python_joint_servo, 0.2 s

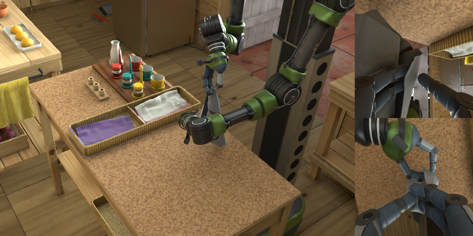R joints -30 -2 133 30 -92 133, 402 24 307, 22 9 -97, -7 -99 -10, 0, tips 0 -3 142, 12 4 145, -12 3 144. L joints -7 15 69 69 -93 149, 427 -5 161, -71 -48 -51, 53 -85 6, 11, tips 0 14 144, 12 -14 146, -12 -15 146. Torso joints 756. Base. Camera 1273 999 1183, -47 -63 -61, -82 57 3
right.servo_j([-0.529, -0.034, 2.321, 0.523, -1.610, 2.314])
right.gripper.move(0.000)
right.move_thumb(0.000, -0.003, 0.142)
right.move_index(0.012, 0.004, 0.145)
right.move_middle(-0.012, 0.003, 0.144)
left.servo_j([-0.127, 0.265, 1.201, 1.199, -1.624, 2.599])
left.gripper.move(0.011)
left.move_thumb(0.000, 0.014, 0.144)
left.move_index(0.012, -0.014, 0.146)
left.move_middle(-0.012, -0.015, 0.146)
torso.move(0.756)
base.move(0.000, 0.000, 0.000)

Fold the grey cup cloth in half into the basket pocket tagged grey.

right.move_thumb(0.000, 0.009, 0.135)
right.move_index(0.012, -0.008, 0.139)
right.move_middle(-0.012, -0.008, 0.139)
left.servo_j([-0.121, 0.259, 1.204, 1.198, -1.628, 2.595])
left.gripper.move(0.008)
left.move_thumb(0.000, 0.013, 0.146)
left.move_index(0.012, -0.012, 0.147)
left.move_middle(-0.012, -0.013, 0.147)
